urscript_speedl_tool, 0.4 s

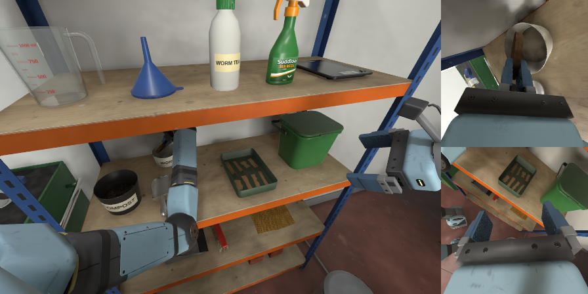R 296 245 295, -51 57 65, 53 -39 76, 94. L -234 455 680, -58 77 26, 71 63 -32, 11. Camera 578, 0 58 81, 100 0 0

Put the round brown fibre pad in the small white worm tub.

speedl(in_tool([0.000, 0.000, 0.000, 0.00, 0.00, 0.00]), a=5) # right
rq_move(0) # right
speedl(in_tool([0.001, 0.040, 0.078, -0.02, 0.02, 0.02]), a=5) # left
rq_move(254) # left
